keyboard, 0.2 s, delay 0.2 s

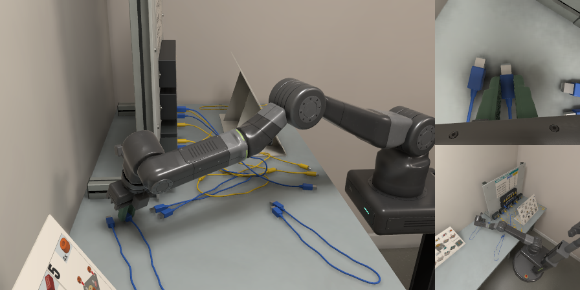R -214 590 909, -29 90 32, 74 0 68, 15. Base. Camera 613, 1 40 92, 100 -2 0

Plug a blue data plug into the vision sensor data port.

> d15 r56 w6 q2 x15
